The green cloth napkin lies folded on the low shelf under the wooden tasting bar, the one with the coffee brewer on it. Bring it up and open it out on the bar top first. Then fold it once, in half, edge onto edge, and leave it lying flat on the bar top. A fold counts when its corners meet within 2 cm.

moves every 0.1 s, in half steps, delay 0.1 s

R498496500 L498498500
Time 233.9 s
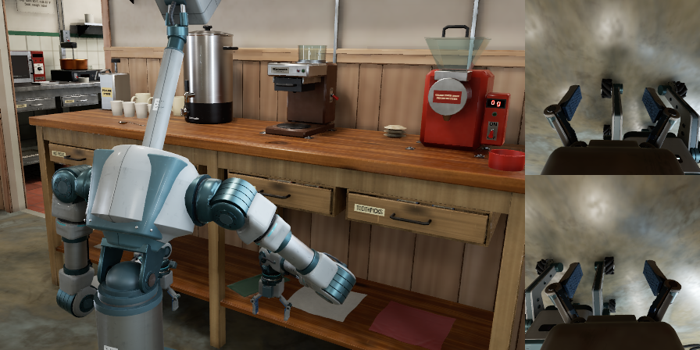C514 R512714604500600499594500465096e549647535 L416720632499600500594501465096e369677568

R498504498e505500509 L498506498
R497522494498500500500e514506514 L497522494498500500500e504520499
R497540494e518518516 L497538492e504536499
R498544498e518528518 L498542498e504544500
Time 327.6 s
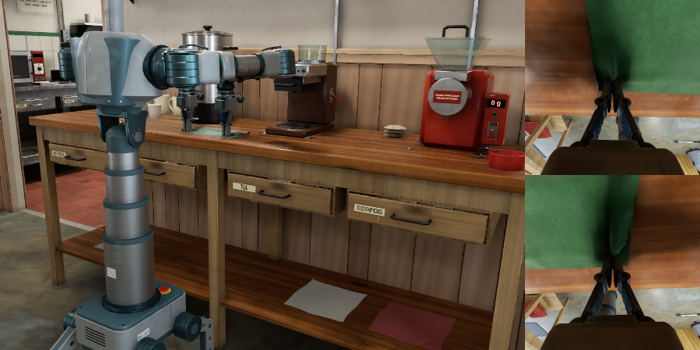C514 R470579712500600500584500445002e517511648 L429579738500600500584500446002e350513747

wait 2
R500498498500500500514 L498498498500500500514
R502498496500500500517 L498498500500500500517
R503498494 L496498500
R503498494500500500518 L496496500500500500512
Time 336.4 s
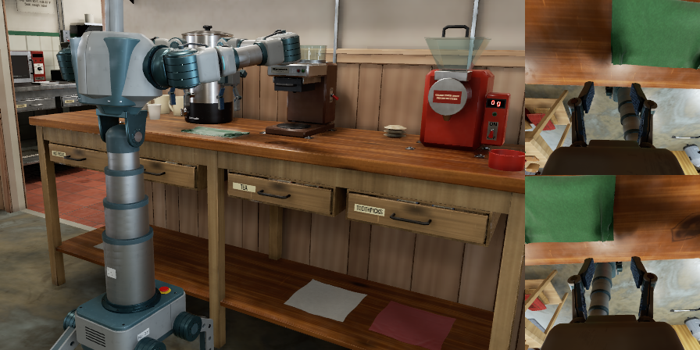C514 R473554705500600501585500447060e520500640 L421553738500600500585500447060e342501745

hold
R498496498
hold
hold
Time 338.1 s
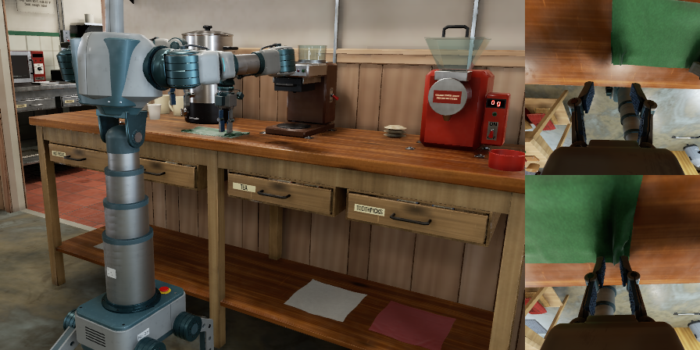C514 R469577712500600500585500447024e517511649 L421553738500600500585500447060e342501745

R489506505
R489504505
R492504503
R494502501
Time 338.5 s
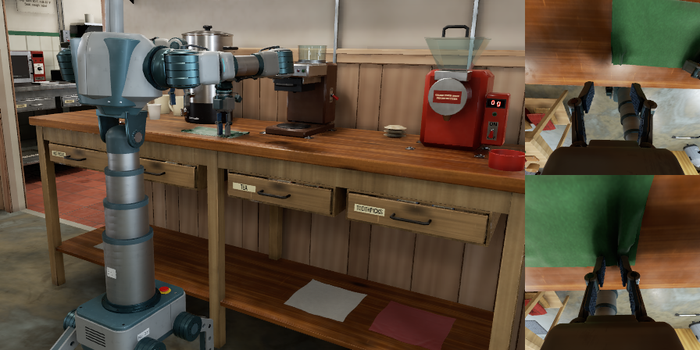C514 R467579713500600500585500447024e515512651 L421553738500600500585500447060e342501745

R496502500
hold
R500498498500500500505
R502498496500498500500
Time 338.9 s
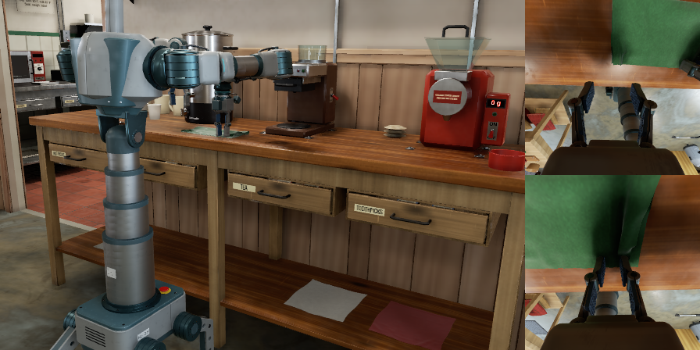C514 R466579714500600500585500447024e515512651 L421553738500600500585500447060e342501745

R505498495500498500509
R505498495
R505498495500500500507
R505498495
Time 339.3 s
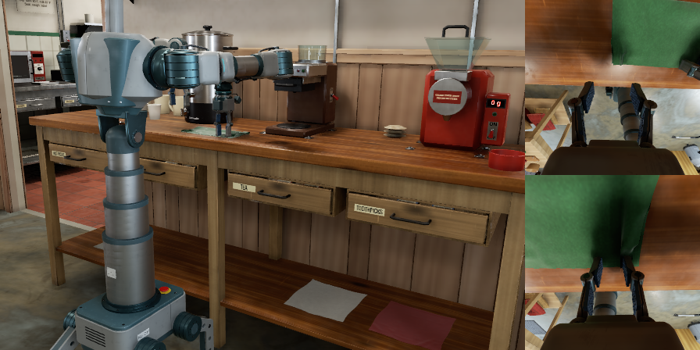C514 R467580713500600500585500448036e516512650 L421553738500600500585500447060e342501745

R505498493500500500505
R505498493
R505498495
hold
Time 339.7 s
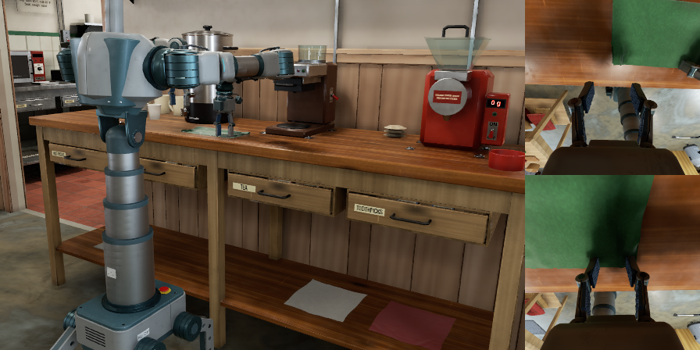C514 R468580712500600500585500448045e516512650 L421553738500600500585500447060e342501745

hold
R500498498
hold
R500498498500502500500
hold
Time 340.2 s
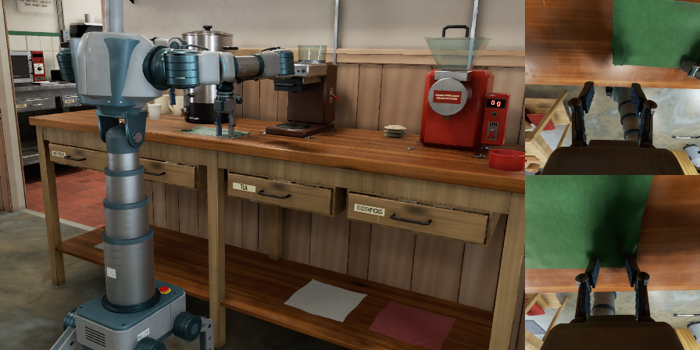C514 R468580712500600500585500447045e516512649 L421553738500600500585500447060e342501745

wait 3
R500500498
hold
hold
R500486498
R500472498
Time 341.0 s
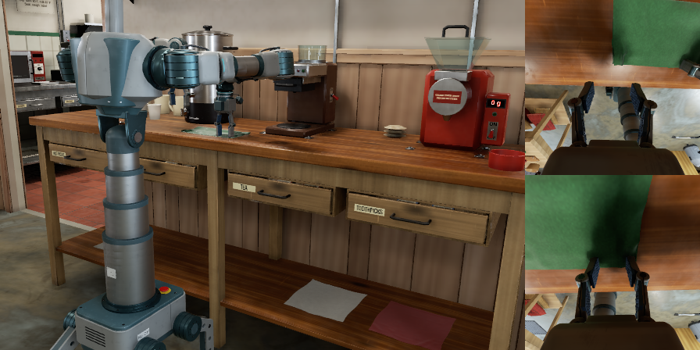C514 R469579712500600499585500447045e516512649 L421553738500600500585500447060e342501745

R500458498
R500450496500500500508
R505440489
R511434479500500500512
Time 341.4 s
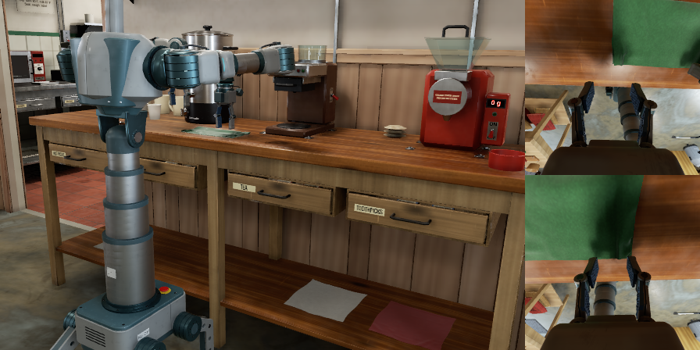C514 R469569712500600500585500447053e517507648 L421553738500600500585500447060e342501745

R518422466
R521418458e517460460
R514446471e509472475
hold
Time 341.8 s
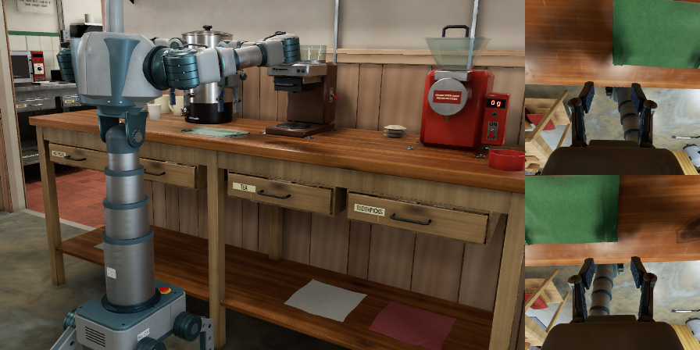C514 R473555706500600500585500447060e520501641 L421553738500600500585500447060e342501745

hold
hold
hold
R499496496
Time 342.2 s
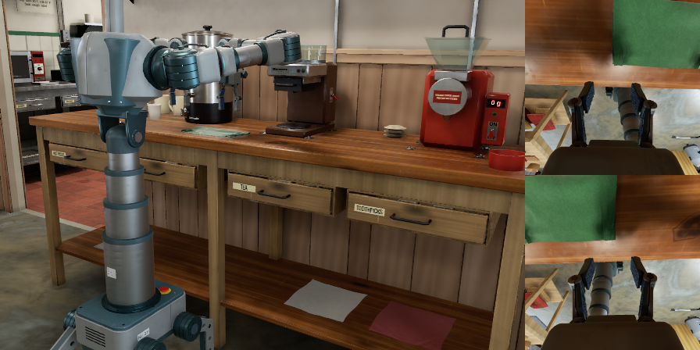C514 R473554705500600500585500447060e520499641 L421553738500600500585500447060e342501745

hold
R499496496
R498496498
hold
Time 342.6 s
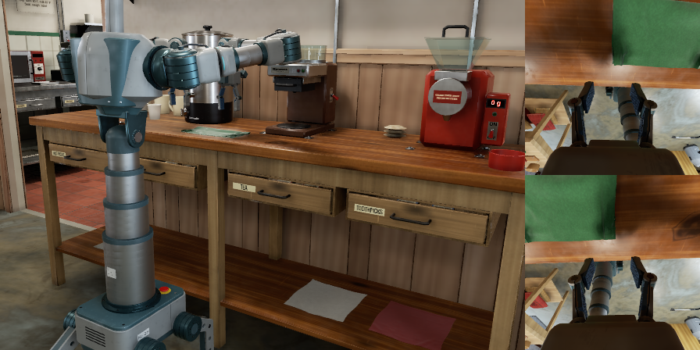C514 R473554705500600499585500447060e520499641 L421553738500600500585500447060e342501745

hold
hold
hold
hold
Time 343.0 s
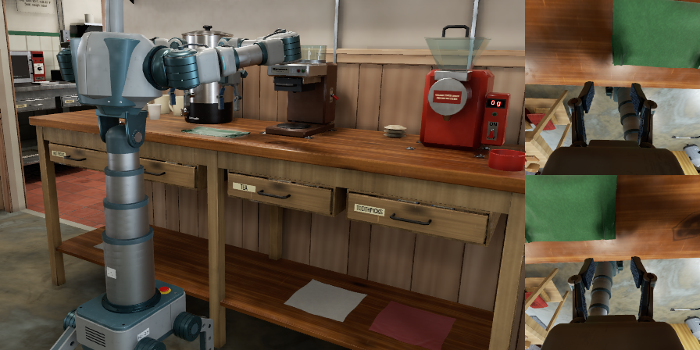C514 R473554705500600499585500447060e520499641 L421553738500600500585500447060e342501745

done
